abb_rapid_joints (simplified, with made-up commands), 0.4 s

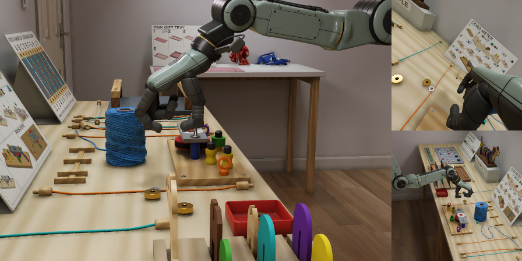R joints -24 15 84 -8 -63 13, 637 240 98, -1 -1 -100, 98 21 -1, 19, tips 22 30 129, 23 83 130, 8 53 89, -13 49 80. Torso joints 782. Camera 514 1228 318, 7 -97 -21, -100 -8 1
MoveAbsJ [-24.0,14.9,84.0,-8.1,-63.1,13.1], v10, fine, tool0;
g_MoveTo 18.9;
Set_thumb [22.4,29.9,129.0];
Set_index [23.0,83.2,130.2];
Set_middle [7.9,52.6,89.2];
Set_ring [-13.4,48.8,79.6];
Set_torso [781.7];

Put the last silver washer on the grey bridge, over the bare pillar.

MoveAbsJ [-27.9,19.8,73.2,-10.6,-57.5,18.1], v150, fine, tool0;
g_MoveTo 18.6;
Set_thumb [22.5,29.7,129.0];
Set_index [23.0,83.3,130.1];
Set_middle [7.9,52.6,89.4];
Set_ring [-13.3,48.9,79.2];
